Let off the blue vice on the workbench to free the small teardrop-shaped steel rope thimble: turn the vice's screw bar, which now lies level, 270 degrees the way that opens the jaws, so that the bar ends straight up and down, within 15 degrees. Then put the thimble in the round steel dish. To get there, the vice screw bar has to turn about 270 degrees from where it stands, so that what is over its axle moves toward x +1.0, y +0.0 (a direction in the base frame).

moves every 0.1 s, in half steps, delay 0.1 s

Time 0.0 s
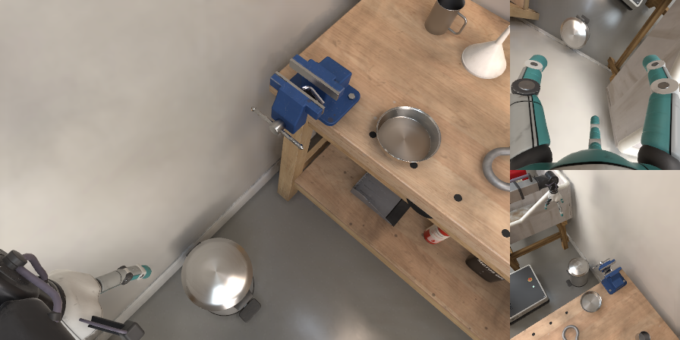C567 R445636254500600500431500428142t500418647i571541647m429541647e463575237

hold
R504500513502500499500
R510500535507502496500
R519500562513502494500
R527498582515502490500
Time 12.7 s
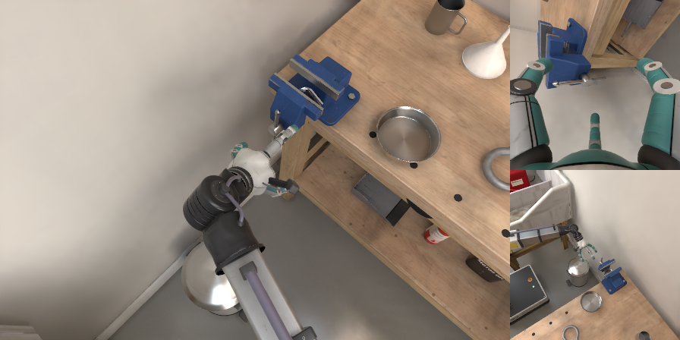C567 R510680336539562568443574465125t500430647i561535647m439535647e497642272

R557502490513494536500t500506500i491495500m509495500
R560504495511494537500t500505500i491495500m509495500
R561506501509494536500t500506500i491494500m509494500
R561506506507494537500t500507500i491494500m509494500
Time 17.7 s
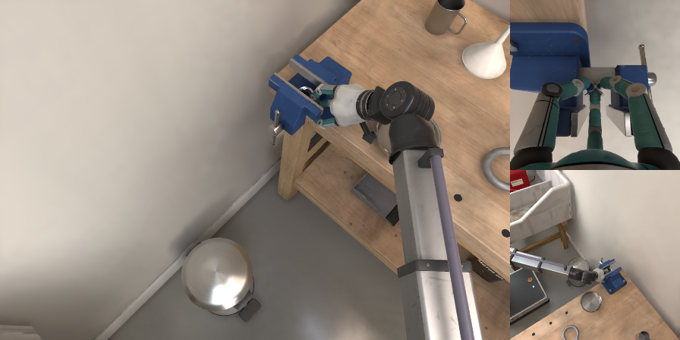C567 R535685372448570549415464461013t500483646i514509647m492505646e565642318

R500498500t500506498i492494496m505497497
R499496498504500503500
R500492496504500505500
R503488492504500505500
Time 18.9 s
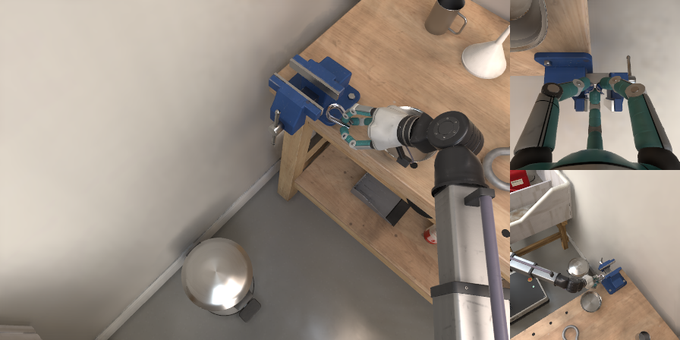C567 R556682356445565552417462460012t500483647i514509647m492504646e584642300

R607496487501500502500
R610496497501500502500
R604498503t500507497i493493496m504498498
R593502503500500500500
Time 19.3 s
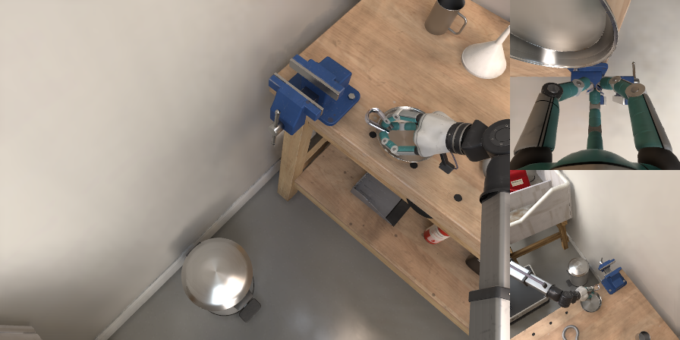C567 R578681355444564553417462459012t500483647i514509647m492504646e604642299

R575504503
R558506500498500496500
R538506499
hold
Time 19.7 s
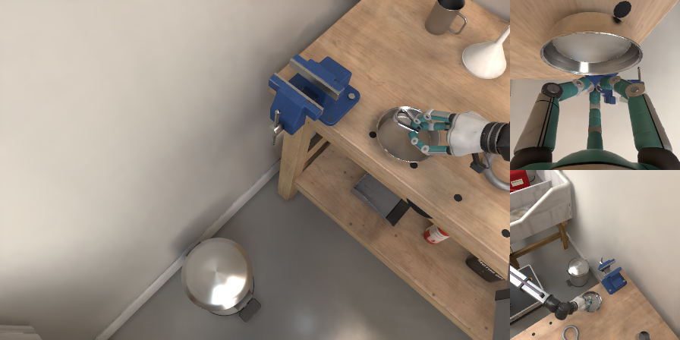C567 R591682355445565552417462459012t500483647i514509647m492504646e615642300

hold
hold
R498510501496500495500
R499522503490500489500
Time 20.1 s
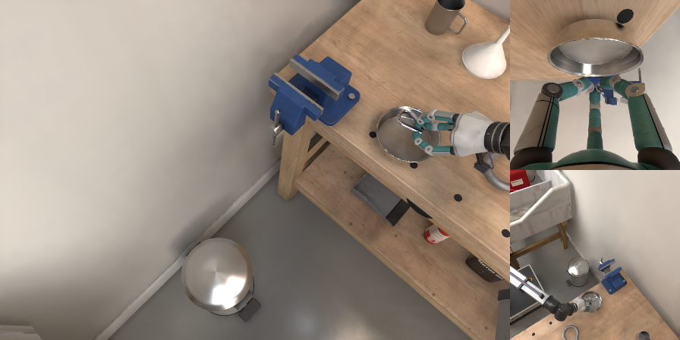C567 R591683355446567551416463460012t500483647i514509647m492504646e615642300

R497530504486500485500i492492495m503499498
R499532503483500484500
R498532501483500484500
R498530501485500483500
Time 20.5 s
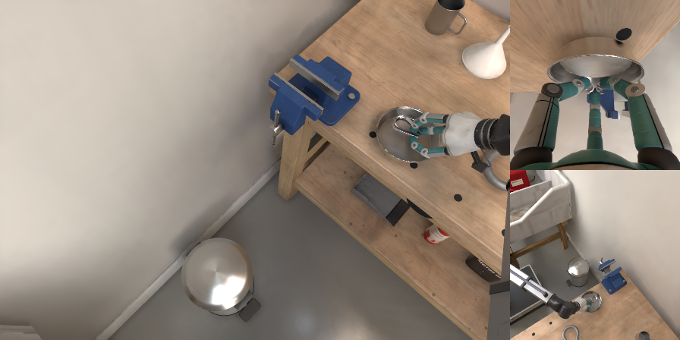C567 R591690355454578543412468464012t500483647i514508647m492505645e610642305

R498526501486500485500
R499520503489500487500
R499512503494500492500
R498508501496500495500t500506497i494494496m502499499
